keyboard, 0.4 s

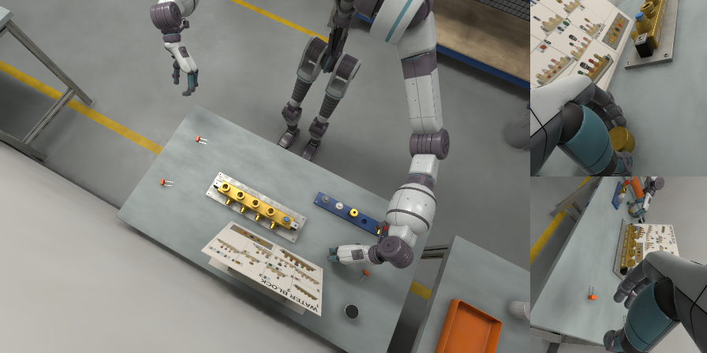R -318 1015 702, -35 86 -36, 72 0 -70, 48, tips 22 24 153, 30 92 155, 6 92 154. L 331 1193 50, 0 100 1, 99 0 15, 40, tips 22 -27 153, 34 -88 155, 9 -88 155. Camera 1219, 2 95 30, 100 -2 0

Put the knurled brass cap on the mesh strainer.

L> x23 thumb 1 -7 -1 index -1 5 -1 middle 0 5 -2
